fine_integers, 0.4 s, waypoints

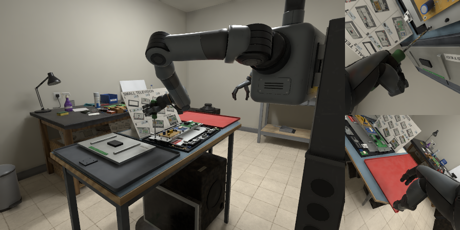R 469 -516 184, 0 0 -100, 84 54 0, 63, tips 16 7 123, 27 86 125, 6 86 125, -16 86 121. L 608 272 171, 14 97 -22, -90 22 37, 0, tips 23 -35 94, 25 -41 68, 6 -39 66, -13 -37 59. Base. Camera -165 803 370, 70 -68 -22, -70 -72 -1
46899,-51574,18413,14989,27604,15,6253,1649,710,12343,2714,8605,12471,560,8621,12481,-1608,8596,12118,60808,27175,17076,-9782,17297,12575,0,2267,-3513,9416,2456,-4124,6754,560,-3934,6561,-1299,-3718,5914,0,0,0

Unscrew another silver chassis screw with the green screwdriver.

46946,-51586,18393,14985,27606,9,6200,1667,770,12342,2730,8535,12470,560,8677,12457,-1634,8596,12115,58781,27422,17061,-12854,16121,14558,0,2267,-3610,9368,2441,-4089,6615,560,-4080,6052,-1296,-3790,5816,0,5,-2
